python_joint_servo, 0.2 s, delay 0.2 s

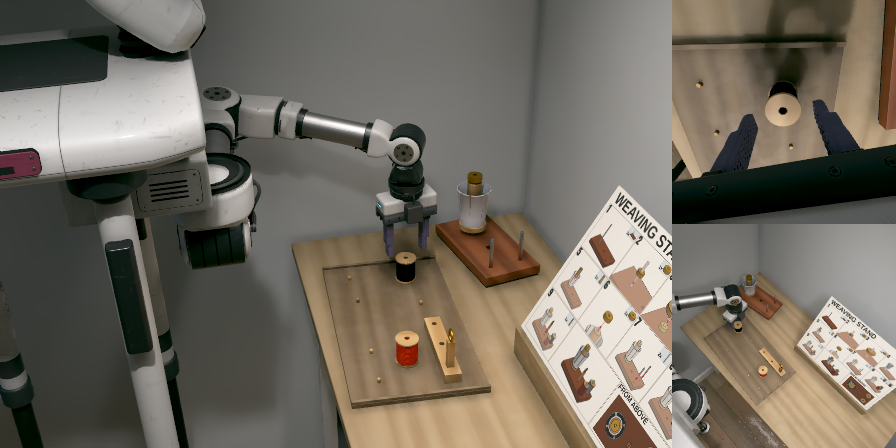R joints -89 98 97 115 86 81 57, 619 239 926, 0 0 -100, 99 13 0, 60. Torso joints 680. Base. Camera 208 -1185 1857, 16 85 -51, 98 -21 -4
arm.servo_j([-1.552, 1.706, 1.686, 2.002, 1.498, 1.410, 1.000])
arm.gripper.move(0.060)
torso.move(0.680)
base.move(0.000, 0.000, 0.000)

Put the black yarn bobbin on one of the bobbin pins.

arm.servo_j([-1.548, 1.698, 1.700, 2.003, 1.511, 1.402, 0.995])
